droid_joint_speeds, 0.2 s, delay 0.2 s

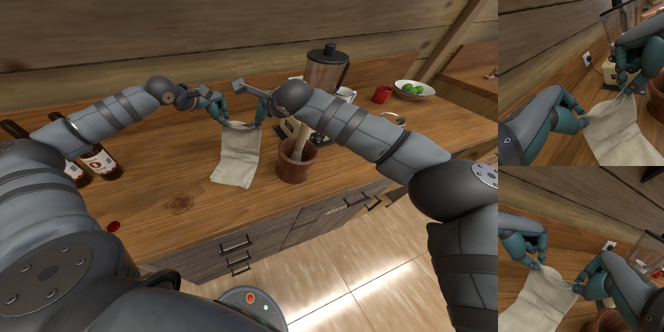R joints 94 -3 -85 69 -124 54 -113, 543 202 184, 12 34 -93, 92 32 24, 0, tips 16 35 126, 18 49 125, 7 44 67, -10 41 60, -22 40 54. L joints 75 79 -67 102 78 -46 34, 526 310 162, 25 -28 -93, -97 -7 -24, 0, tips 16 -36 125, 17 -52 126, 6 -44 67, -10 -41 60, -22 -40 54. Torso joints 732. Camera 126 36 489, 59 28 -76, 43 -90 0

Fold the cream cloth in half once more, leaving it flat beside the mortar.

[-0.11, -0.04, -0.08, 0.01, -0.04, -0.02, 0.04, 1.00, 0.000, 0.000, 0.000, 0.000, 0.000, 0.000, 0.000, 0.000, 0.000, 0.000, 0.000, 0.000, 0.000, 0.000, 0.000, -0.16, 0.07, -0.06, 0.04, -0.04, 0.14, 0.03, 0.99, 0.000, 0.000, 0.000, 0.000, 0.000, 0.000, 0.000, 0.000, 0.000, 0.000, 0.000, 0.000, 0.000, 0.000, 0.000, 0.000]
